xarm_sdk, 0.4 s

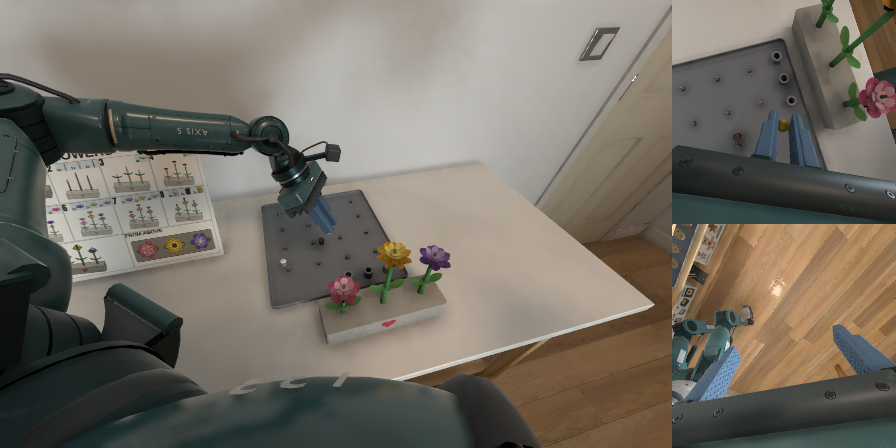R 230 -542 1148, 0 0 -100, 0 -100 0, 110. L 449 220 978, 10 -49 -87, -98 -19 0, 14. Base. Head 26 44. Camera 103 36 1358, 65 31 -70, 44 -90 0
right.set_servo_cartesian([229.6, -541.7, 1148.5, 180.0, 0.0, 0.0])
right.set_gripper_position(850)
left.set_servo_cartesian([448.8, 220.3, 978.1, -179.9, -29.8, -78.9])
left.set_gripper_position(106)
base.move(0.0, 0.0, 0.0)
head.move(25.9, 44.1)

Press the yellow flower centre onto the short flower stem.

right.set_servo_cartesian([229.5, -541.7, 1148.6, 180.0, 0.0, 0.0])
left.set_servo_cartesian([367.0, 155.4, 1004.8, -180.1, -30.0, -91.1])
left.set_gripper_position(68)
base.move(0.1, -0.1, 0.0)
